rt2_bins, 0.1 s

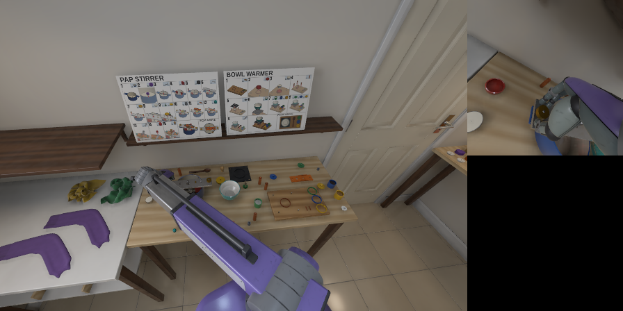R 733 211 107, 0 0 -100, 81 -58 -1, 29, tips 15 25 122, 24 69 123, 6 69 123, -8 31 78, -18 32 70. Base. Camera 31 137 892, 66 -31 -69, -43 -90 0

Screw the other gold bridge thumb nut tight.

0 128 128 128 128 128 165 174 128 128 128 128 129 128 128 128 128 128 128 128 128 128 128 128 128 128
